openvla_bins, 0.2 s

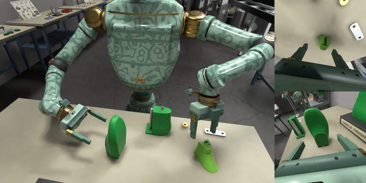R -162 149 646, 89 46 -6, -33 54 -77, 110. L 246 151 609, 1 94 35, 94 -13 32, 81. Base. Camera 597, 0 -82 -58

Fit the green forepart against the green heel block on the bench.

128 128 128 128 128 128 255 136 129 129 123 139 122 189 128 128 128
